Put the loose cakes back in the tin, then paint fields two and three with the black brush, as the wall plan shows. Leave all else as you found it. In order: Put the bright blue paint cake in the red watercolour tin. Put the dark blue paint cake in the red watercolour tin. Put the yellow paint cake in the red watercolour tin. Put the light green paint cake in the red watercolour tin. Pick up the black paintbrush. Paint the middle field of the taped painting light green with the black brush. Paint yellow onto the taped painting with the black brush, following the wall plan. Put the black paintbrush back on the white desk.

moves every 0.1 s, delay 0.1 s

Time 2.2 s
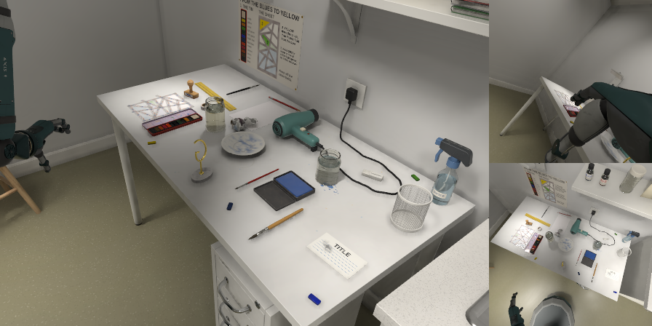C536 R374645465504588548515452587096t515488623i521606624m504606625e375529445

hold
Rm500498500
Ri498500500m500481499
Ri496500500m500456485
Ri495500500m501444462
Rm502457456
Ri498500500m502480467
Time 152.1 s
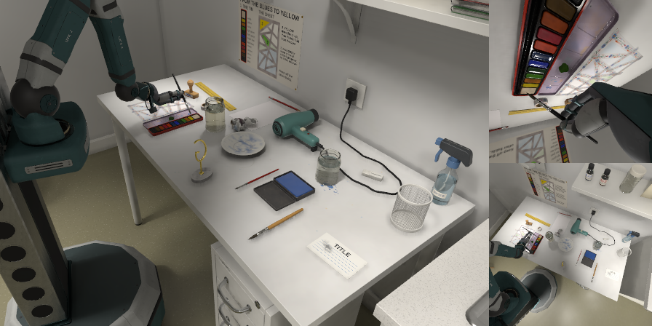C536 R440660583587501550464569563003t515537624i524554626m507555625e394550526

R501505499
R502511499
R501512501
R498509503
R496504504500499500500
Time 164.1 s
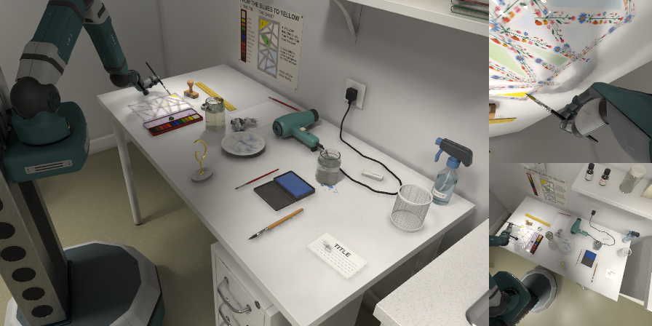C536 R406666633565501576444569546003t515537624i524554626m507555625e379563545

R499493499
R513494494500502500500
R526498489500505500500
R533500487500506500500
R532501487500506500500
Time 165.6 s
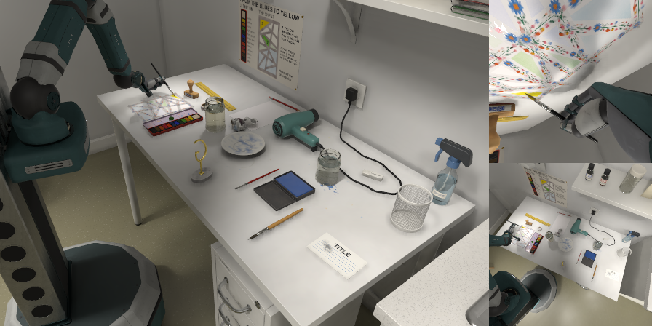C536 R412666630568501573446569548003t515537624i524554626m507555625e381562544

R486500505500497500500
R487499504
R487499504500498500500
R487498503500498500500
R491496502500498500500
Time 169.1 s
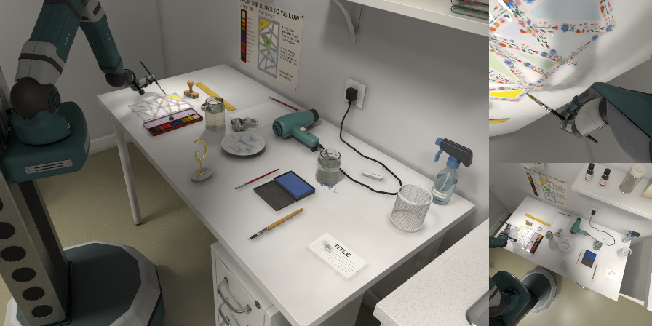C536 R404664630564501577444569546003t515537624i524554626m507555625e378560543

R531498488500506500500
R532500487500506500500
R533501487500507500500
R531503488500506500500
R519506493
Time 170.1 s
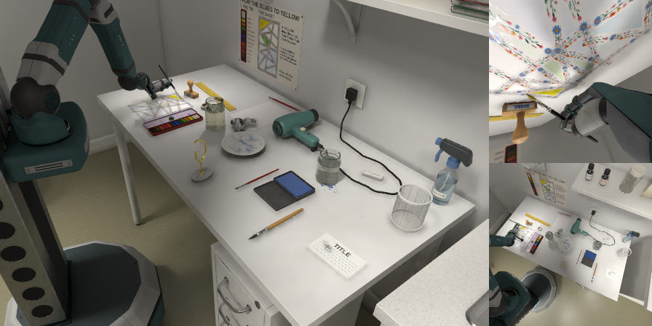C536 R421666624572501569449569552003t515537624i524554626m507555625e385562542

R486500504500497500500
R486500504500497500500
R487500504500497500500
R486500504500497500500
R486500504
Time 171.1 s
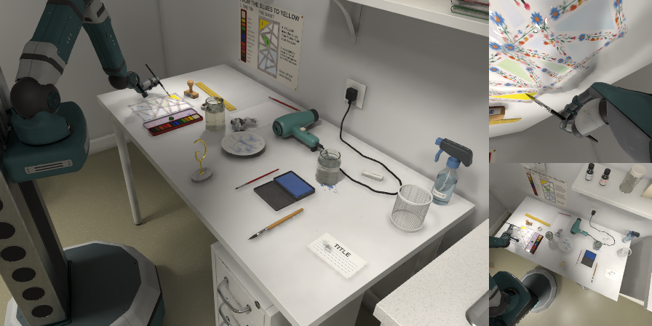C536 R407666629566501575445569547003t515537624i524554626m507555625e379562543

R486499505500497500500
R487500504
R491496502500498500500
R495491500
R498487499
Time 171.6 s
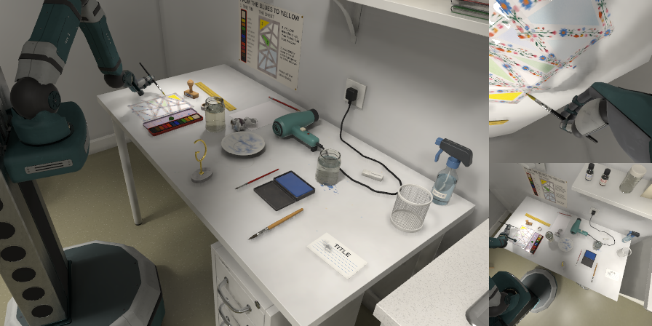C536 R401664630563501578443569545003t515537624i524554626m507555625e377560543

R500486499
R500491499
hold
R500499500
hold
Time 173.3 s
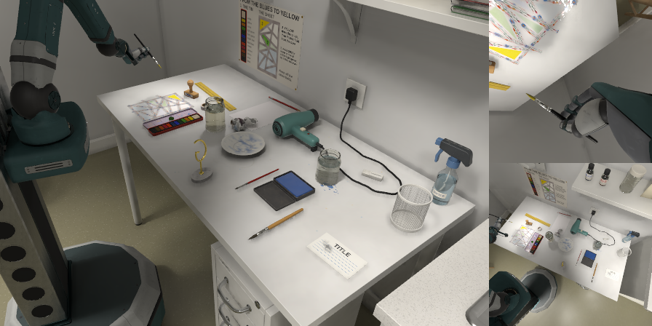C536 R401633630563501578443569545003t515537624i524554626m507555625e373541521

R501495500
hold
hold
B501500500
B508500502
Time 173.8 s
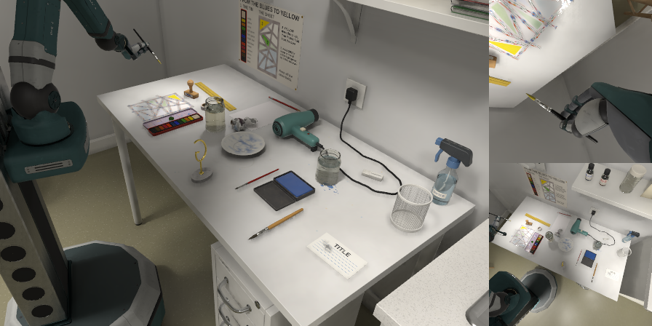C536 R401630630563501578443569545003t515537624i524554626m507555625e373541521

B522500504
B537500507
B549500509
B556501511
B559501512
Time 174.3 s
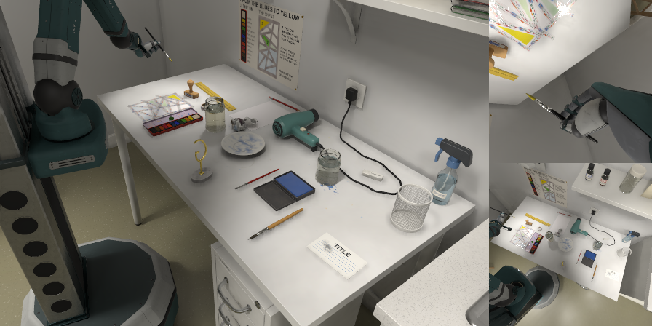C536 R414631637561501579443569543003t515537624i524554626m507555625e385541526

B556501510
B549500508
B538500506
B523500505
hold
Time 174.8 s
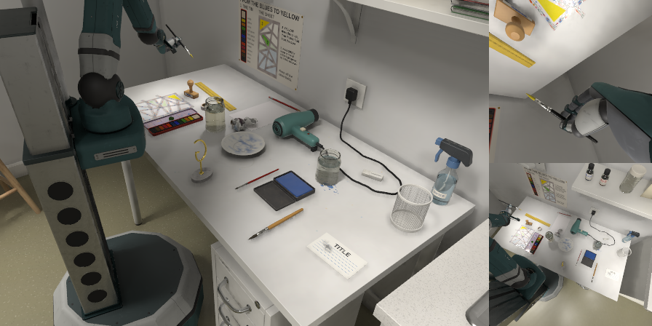C536 R433631649558501581441569541003t515537624i524554626m507555625e409541538

hold
hold
hold
R502497500499502503500
R503494500499504507500
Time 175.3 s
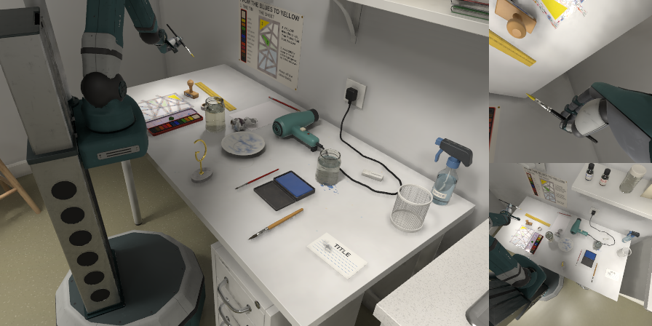C536 R432630648559502581440569541003t515537624i524554626m507555625e410541537

R506495500498507512500
R508500500497509515500
R509502500497510516500
R510502501497510516500
R510502501497511515500
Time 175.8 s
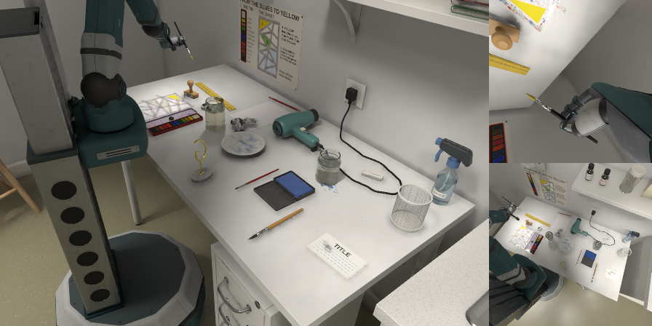C536 R437631648568522570432554549003t515537624i524554626m507555625e410540536

R510502500498511515500
R510501500498511515500
R510501500498512515500
R510502500498512515500
R511502500498512515500
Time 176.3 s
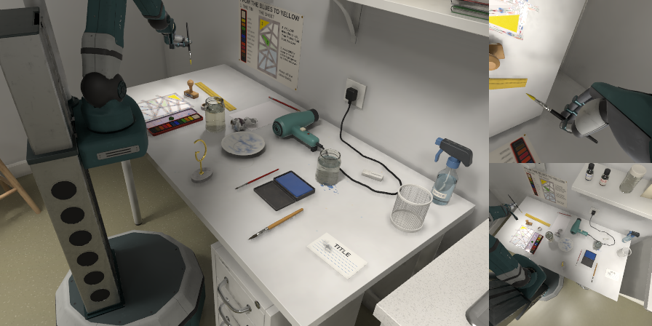C536 R442633648572544554430537561003t515537624i524554626m507555625e412540536

R510502500498512514500
R510503500498513514500
R511502500498513514500
R511502500498513514500
R511502500498513513500
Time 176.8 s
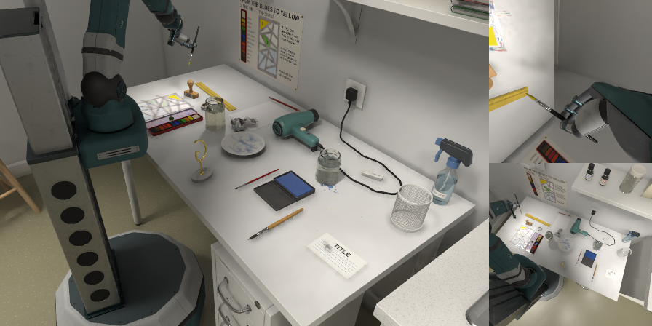C536 R447635647568564535439523576003t515537624i524554626m507555625e414542538

R511503500498514513500
R511503500498514513500
R511503501499514513500
R511502501499514512500
R511503500499514512500
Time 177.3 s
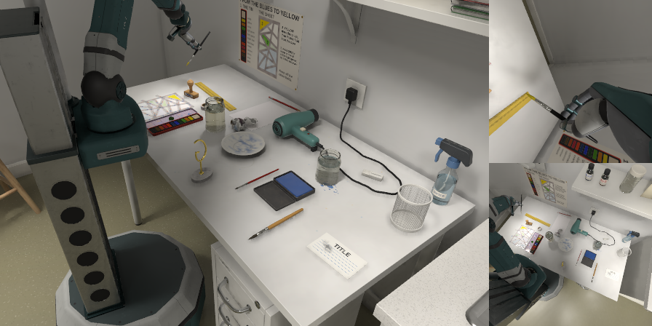C536 R453637647557580517456513589003t515537624i524554626m507555625e417544541

R512504499499515512500
R512504499499515512500
R512504499499515512500
R511505499499515511500
R511505499499515511500t501514495
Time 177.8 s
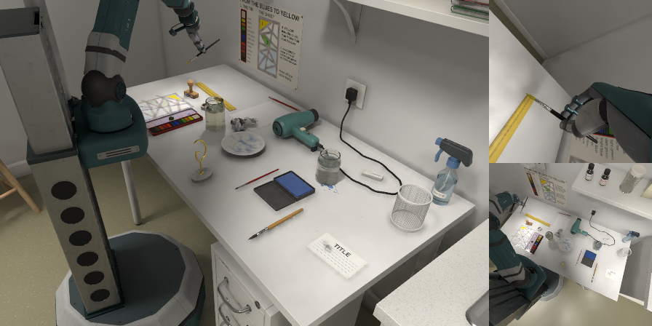C536 R458640646541591502479508598003t515537624i524554626m507555625e421547544

R512505499499516511500
R512505499499516511500
R512505499499516511500
R512506499499516510500
R512506498499516510500
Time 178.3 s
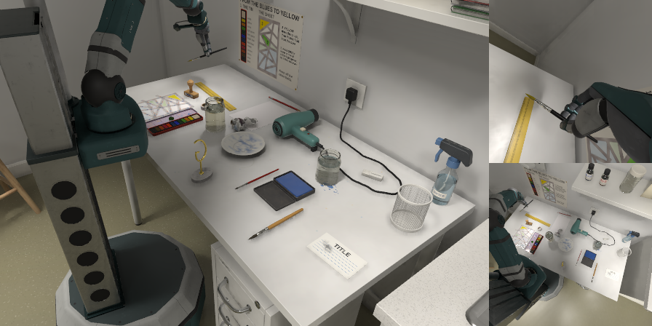C536 R463643645521597490507508599003t515537624i524554626m507555625e425550547

R512506498499516510500
R511505498499516509500
R512506498499516509500
R512506498499516509500
R512506498499517509500
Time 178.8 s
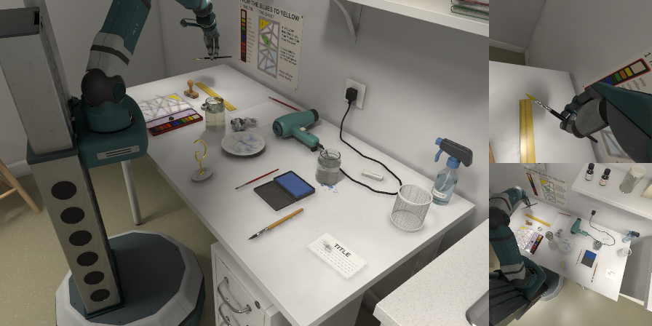C536 R468646644500599485534514593003t515537624i524554626m507555625e429554550

R511506497499517509500
R511506497499517508500
R511507498499517508500
R511506498499517508500
R511506497498517508500
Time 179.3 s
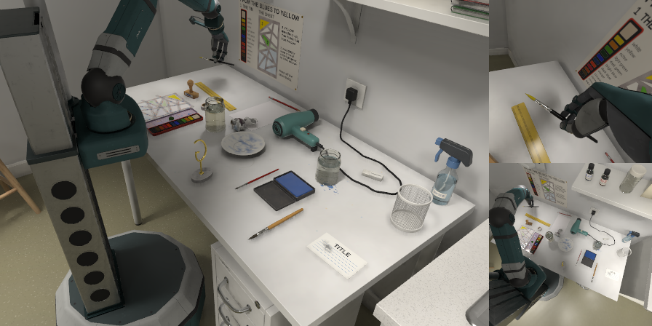C536 R473649643479597487558523578003t515537624i524554626m507555625e433559552

R511506497498517508500
R510506498499516507500
R507504498500511504500
hold
hold
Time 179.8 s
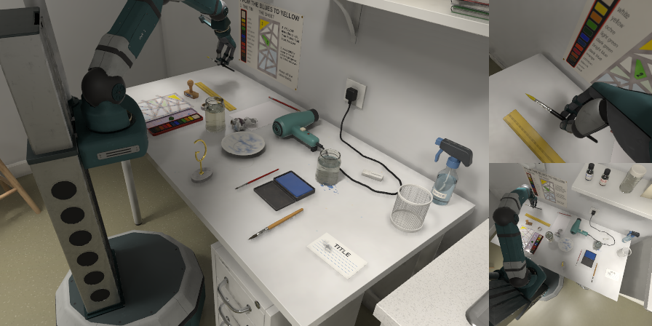C536 R476652642467594491571531563003t515537624i524554626m507555625e436561553

hold
R505503499499507503500
R508506498498514506500
R510508498498517507500
R509507497499518507500
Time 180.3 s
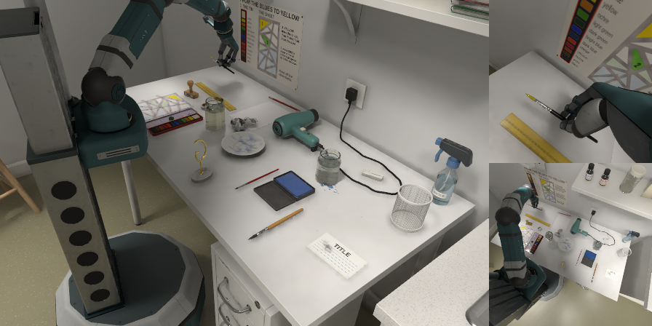C536 R479654642460591495578537551003t515537624i524554626m507555625e438564555

R509507496498518506500
R510507496498518506500
R510507496498518506500
R510508496498518506500
R510508496498518505500
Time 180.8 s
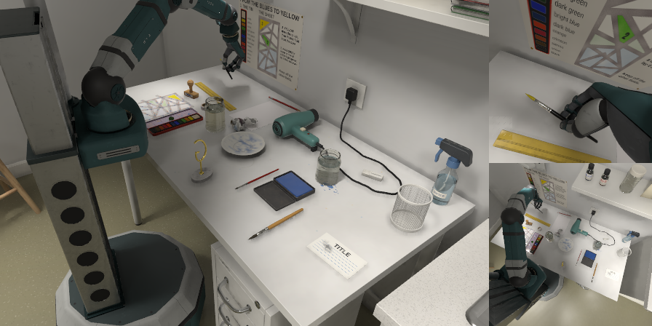C536 R483657641450586507585548522003t515537624i524554626m507555625e442569556

R510509496497518505500
R510507496497518505500
R509508496497518505500
R509507497497518504500t503514495
R509508497497518504500
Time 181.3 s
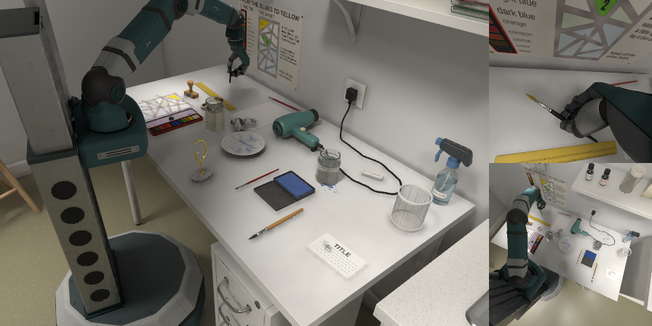C536 R487661639447582519583555494003t515537624i524554626m507555625e445573557

R508508497497519504500
R508508497497519504500
R508508497496518504500
R508509497496518504500
R508508497496518503500
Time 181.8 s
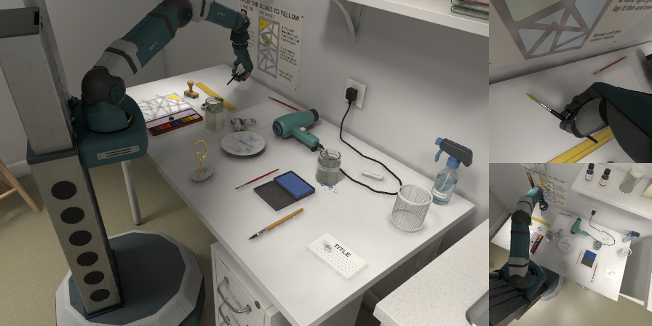C536 R492666638450580533570560461003t515537624i524554626m507555625e449581559

R508507497496518503500
R508507498496518503500
R508508498496518503500
R507508498495519502500
R507508498495519502500
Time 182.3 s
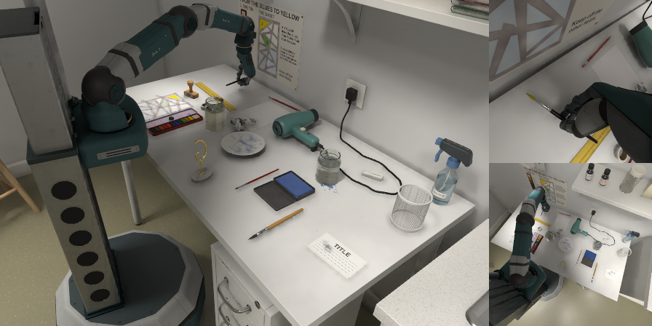C536 R497670638459581542549559436003t515537624i524554626m507555625e451590561

R507510498495517502500
R506512499496514501500
R504514500497509501500
R502513500499504500500
R501509500
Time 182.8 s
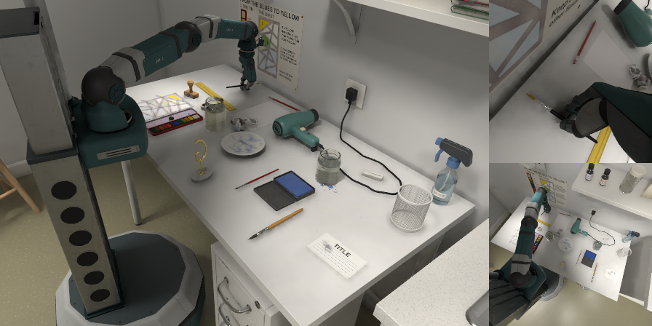C536 R500676637466583545533555423003t515537624i524554626m507555625e453601563

R500503500500501500500
hold
hold
Rt501511496i498494498m500495498
Rt500504499i499498499m500498499
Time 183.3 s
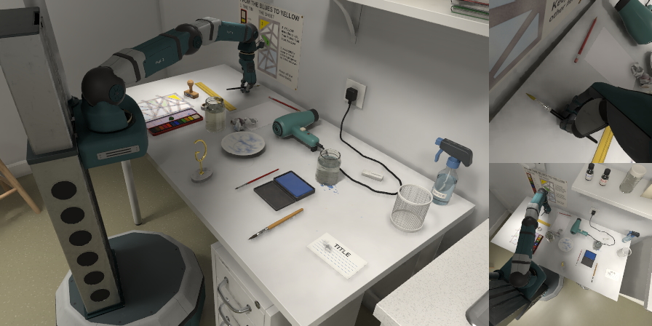C536 R500677638467583545532555423003t515537624i524554626m507555625e453602563

Rt500499500i500501500m500501500
Rt500497500i500503500m500503500
Rt500496500i500504500m500505500
hold
Rt500499500i500503500
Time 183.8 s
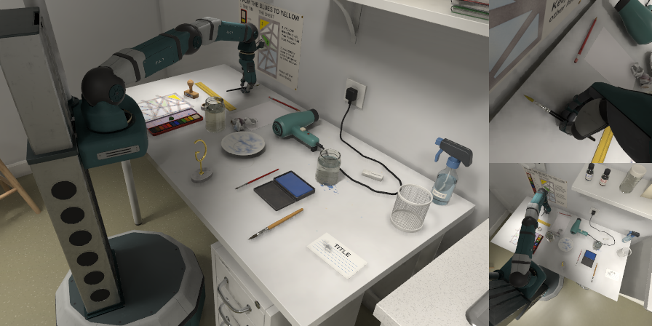C536 R500677638467583545532555423011t515533624i523557626m507559625e453602563

Ri501503500
R500499500
R500490500
R501479499i500502501
R500475499i500502500
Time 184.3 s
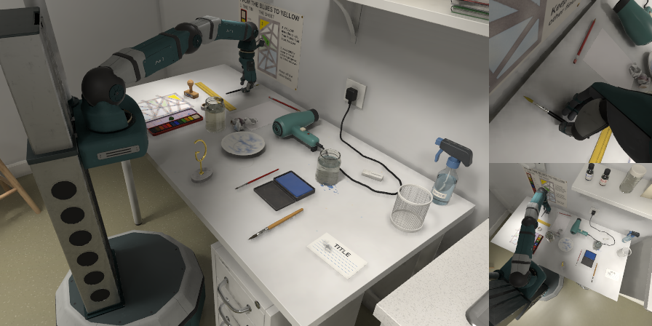C536 R500673638467583545532555423013t515533624i524560626m507561625e453600563

R500479500
R499488501i500500499
R500496500
hold
hold
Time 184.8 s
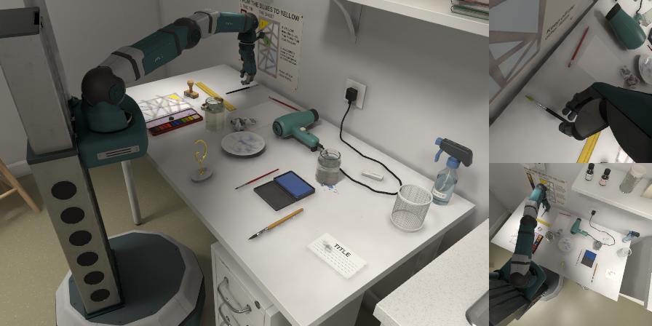C536 R500667637467583545532555423013t515533624i524561625m507561625e453597562

R496489495t500494500i500506500m500506500
R491477489t500482500i500518500m500518500
R487464482t500472500i500527500m499524500
R486459478t500477500i500523500m499521500
R488463480m500514500
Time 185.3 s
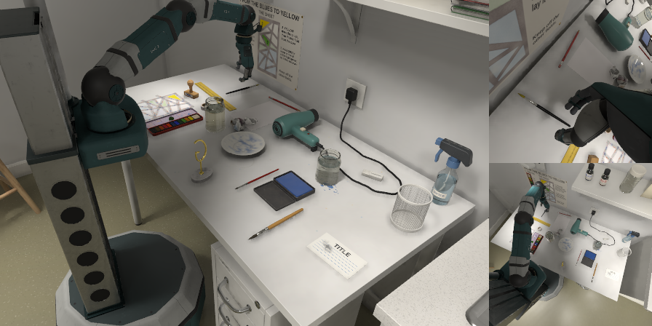C536 R495654631467583546532555423060t515509625i524585625m506583626e449577556

R490473486
R495486494
R498495498
hold
hold
